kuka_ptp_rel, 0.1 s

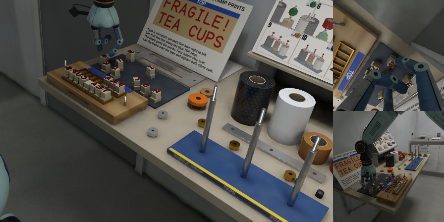R joints -15 29 95 -3 47 9, 487 139 60, 0 0 -100, 99 13 0, 38, tips 0 28 102, 23 13 146, -23 13 147. Torso joints 230. Base. Camera -232 -695 589, 66 50 -56, 66 -74 11

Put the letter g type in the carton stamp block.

PTP_REL {A1 0.05, A2 0.31, A3 0.21, A4 -0.01, A5 -0.57, A6 -0.33}
